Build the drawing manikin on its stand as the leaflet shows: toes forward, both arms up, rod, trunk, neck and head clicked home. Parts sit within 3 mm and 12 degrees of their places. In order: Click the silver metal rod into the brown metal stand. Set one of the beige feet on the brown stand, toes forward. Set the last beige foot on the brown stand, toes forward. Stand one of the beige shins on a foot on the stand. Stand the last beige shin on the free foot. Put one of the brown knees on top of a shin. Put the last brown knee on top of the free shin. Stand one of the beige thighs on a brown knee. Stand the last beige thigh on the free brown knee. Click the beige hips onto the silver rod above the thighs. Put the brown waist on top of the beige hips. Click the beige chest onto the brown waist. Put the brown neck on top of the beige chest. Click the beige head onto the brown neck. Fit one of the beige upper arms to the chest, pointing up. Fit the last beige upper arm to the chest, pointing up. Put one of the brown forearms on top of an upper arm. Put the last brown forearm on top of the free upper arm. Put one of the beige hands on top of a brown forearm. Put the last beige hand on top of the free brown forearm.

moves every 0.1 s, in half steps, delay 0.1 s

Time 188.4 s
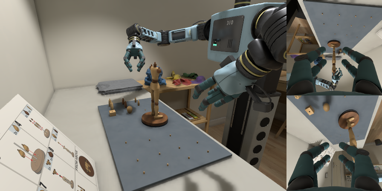C520 R487534443501576435600499501023t519480631i519519631m481519631r481481631e535499537 L543540351471574561409500458041t518528631i519471631m481472631r481528631e635496321

R465612529494502501500
R470616516
R478616494496502501500
R487616476496500501500
R495608462494500501500
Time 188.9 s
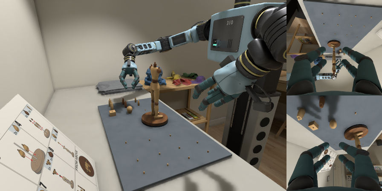C520 R479558447501574432600499500023t519480631i519519631m481519631r481481631e536509536 L543540351471574561409500458041t518528631i519471631m481472631r481528631e635496321

R500594459
R503562471496502503500
R503530483
R503508495
hold
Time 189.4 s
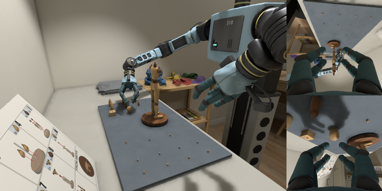C520 R479574441501572430600500501023t519480631i519519631m481519631r481481631e536517528 L543540351472574561409500458041t518528631i519471631m481472631r481528631e635497321

hold
hold
hold
R502498500
R502496500
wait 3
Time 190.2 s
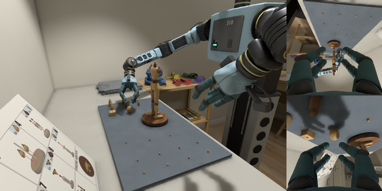C520 R479573441500572431600500500023t519480631i519519631m481519631r481481631e536517528 L543540351472574561409500458041t518528631i519471631m481472631r481528631e635496321

R502512498t500495499i500506499m500506500r500494500
R501526494t500490499i500510499m500510500r500489500
R502536489t500491500i500509500
R502538489i500506500m500506500
R502532491
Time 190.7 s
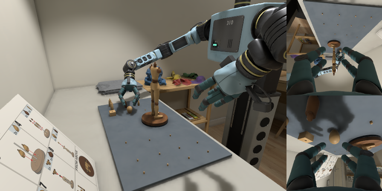C520 R479578439500572430600500501040t519472631i519528631m481528631r481472631e536519526 L543540351472574561409500458041t518528631i519471631m481472631r481528631e635496321

R503524495
R502514498
hold
hold
R502500502
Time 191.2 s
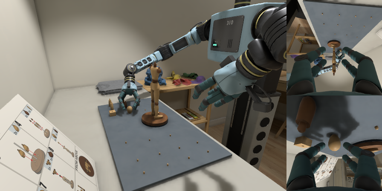C520 R479582438500572430600500500043t519471631i519529631m481529631r481470631e536521523 L543540351472574561409500458041t518528631i519471631m481472631r481528631e635496321

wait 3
Rt500506500i500494500m500494500r500506500
Rt500512500i500488500m500488500r500512500
Rt500512500i500488500m500488500r500512500
Rt500504499i500494499m500494499r500506499
Rt500511496i500483494m500484494r500516494
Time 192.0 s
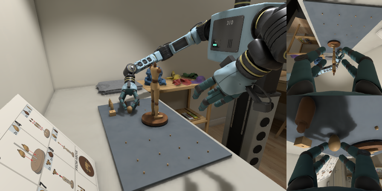C520 R479582438500572430600500500026t519480632i519522632m481519631r481481631e536521523 L543540351472574561409500458041t518528631i519471631m481472631r481528631e635496321

Rt500519491i500470486m500474487r500526487
Rt500521490i500468484m500474486r500526486
Rt500522491i500467484m500483491r500518491
Rt500520492i500469485m500486493r500514493
Rt500519493i500470486m500487494r500513494
Rt500518493i500471487m500488494r500512494
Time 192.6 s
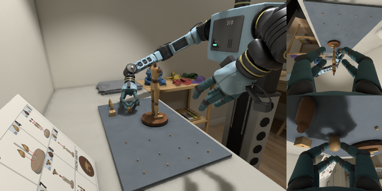C520 R479582438500572431600500500023t519482630i519520631m481505626r481494626e536521523 L543540351472574561409500458041t518528631i519471631m481472631r481528631e635496321

Ri500472487m500489494r500511494
Rt500516494i500473489m500490495r500510495
R502490502t500515495i500475490m500492496r500508496
R502474502
R502448502i500476490m500493496
R502418502t500514495m500493497r500507497
R504394499i500477491m500494497r500506497
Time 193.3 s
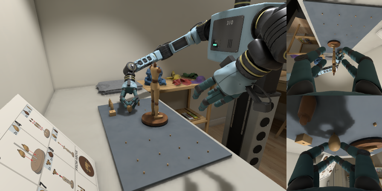C520 R479579438500572431600500500023t519481630i519520631m481506626r481494626e536520524 L543540351472574561409500458041t518528631i519471631m481472631r481528631e635496321

R509378496i500478491
R519372490
R528370485t500513496i500478492m500495498
R535372479
R540374476
